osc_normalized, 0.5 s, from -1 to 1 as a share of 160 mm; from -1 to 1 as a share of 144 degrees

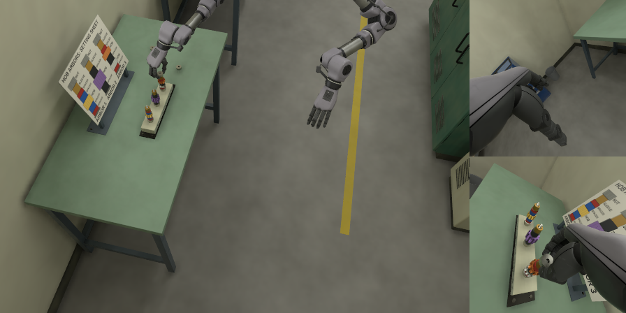R 463 -343 163, -1 1 -100, 97 -24 -1, 22, tips 15 28 124, 22 65 125, 5 65 125, -12 42 56, -27 39 52. L 408 432 305, 0 0 -100, -100 0 0, 96, tips 15 12 123, 26 -105 124, 5 -106 125, -16 -106 122, -40 -102 103. Base. Camera 1473 570 1677, -45 -21 -87, -48 88 3

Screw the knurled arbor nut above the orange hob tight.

[-0.001, -0.008, -0.002, -0.001, -0.002, -0.402, 0.84, 0.000, 0.000, 0.000, 0.000, 0.000, 0.000, 0.000, 0.000, 0.000, 0.000, 0.000, 0.000, 0.000, 0.000, 0.000, 0.000, 0.000, 0.000, 0.000, 0.000, 0.000, -1.00, 0.000, 0.000, 0.000, 0.000, 0.000, 0.000, 0.000, 0.000, 0.000, 0.000, 0.000, 0.000, 0.000, 0.000, 0.000, 0.000, 0.000, 0.000]
